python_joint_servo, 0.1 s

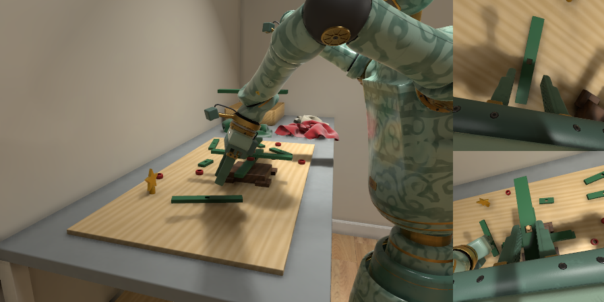R joints 131 13 -92 114 -145 123 67, 492 -22 274, 66 -14 -73, -19 -98 1, 23. L joints 129 28 -130 110 -123 67 75, 564 158 76, 41 6 -91, 14 -99 0, 40. Torso joints 226. Base. Camera 467 888 341, 11 -96 -26, -99 -11 0
right.servo_j([2.292, 0.218, -1.602, 1.996, -2.535, 2.143, 1.176])
right.gripper.move(0.023)
left.servo_j([2.249, 0.496, -2.262, 1.928, -2.143, 1.165, 1.317])
left.gripper.move(0.040)
torso.move(0.226)
base.move(0.000, 0.000, 0.000)

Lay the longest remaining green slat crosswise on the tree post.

right.servo_j([2.270, 0.215, -1.619, 2.012, -2.555, 2.134, 1.203])
right.gripper.move(0.000)
